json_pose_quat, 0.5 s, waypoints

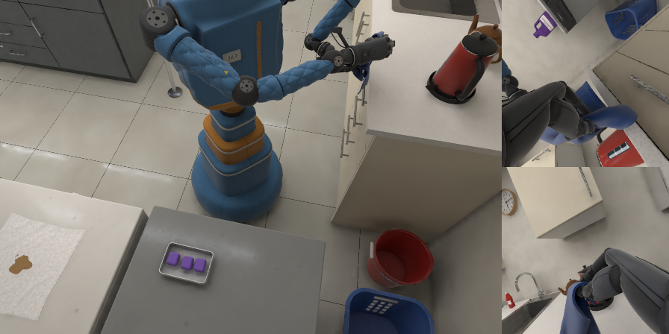R 375 401 1177, -37 87 -31, 79 48 40, 0, tips 17 37 125, 24 51 125, 6 52 125, -13 48 121. L 259 460 950, 71 71 3, -71 71 0, 4, tips 17 -31 125, 24 -51 125, 6 -52 126, -13 -48 121. Camera 939 -480 1888, -45 28 -85, 54 84 -1
{"right": {"position": [0.375, 0.401, 1.177], "rotation": [0.409, -0.293, -0.756, -0.420], "gripper": 0.000, "thumb": [0.017, 0.037, 0.125], "index": [0.024, 0.051, 0.125], "middle": [0.006, 0.052, 0.125], "ring": [-0.013, 0.048, 0.121]}, "left": {"position": [0.259, 0.460, 0.950], "rotation": [0.664, -0.266, 0.643, 0.275], "gripper": 0.004, "thumb": [0.017, -0.031, 0.125], "index": [0.024, -0.051, 0.125], "middle": [0.006, -0.052, 0.126], "ring": [-0.013, -0.048, 0.121]}}

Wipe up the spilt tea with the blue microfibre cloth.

{"right": {"gripper": 0.001, "thumb": [0.020, 0.061, 0.116], "index": [0.023, 0.039, 0.120], "middle": [0.006, 0.044, 0.122], "ring": [-0.012, 0.048, 0.121]}, "left": {"rotation": [0.664, -0.266, 0.642, 0.275], "gripper": 0.000, "thumb": [0.019, -0.057, 0.116], "index": [0.023, -0.038, 0.120], "middle": [0.006, -0.045, 0.122]}}
